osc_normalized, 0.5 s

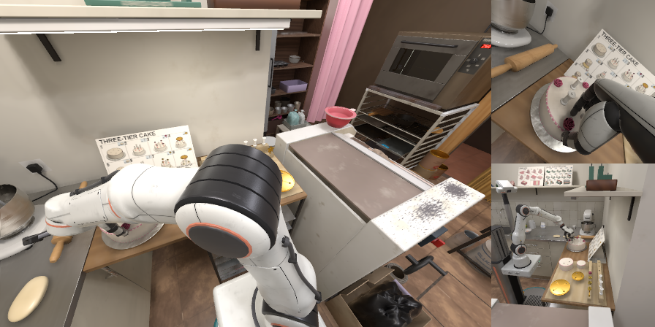R 470 448 1018, -1 0 -100, 99 11 -1, 25, tips 22 34 177, 22 97 178, 9 63 93, -15 59 83, -31 58 75. Base. Camera 19 129 1599, 70 -26 -66, -35 -94 0

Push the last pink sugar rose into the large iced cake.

[0.008, -0.001, 0.128, 0.000, 0.000, 0.000, 0.62, -0.001, 0.007, 0.000, 0.000, -0.013, 0.001, -0.005, 0.004, 0.036, 0.002, 0.002, 0.015, 0.002, -0.011, 0.013, 0.000, 0.000, 0.000]
